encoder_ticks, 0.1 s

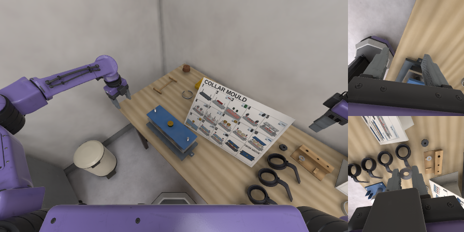R joints 110 100 88 111 -35 -138 29, 367 -503 1108, 0 0 -100, 58 -82 0, 25. L joints 102 43 68 80 -51 -93 -62, 586 264 982, 0 0 -100, 83 -55 0, 66. Torso joints 806. Base. Head 0 55. Camera 122 0 1512, 57 0 -82, 0 -100 0
3305,3189,3045,3313,1653,480,2373,25,3203,2537,2819,2955,1466,994,1344,66,806,0,0,2048,2048,2673

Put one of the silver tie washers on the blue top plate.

3293,3132,3018,3392,1626,567,2452,0,3203,2537,2819,2955,1466,994,1344,66,806,0,0,2048,2048,2673
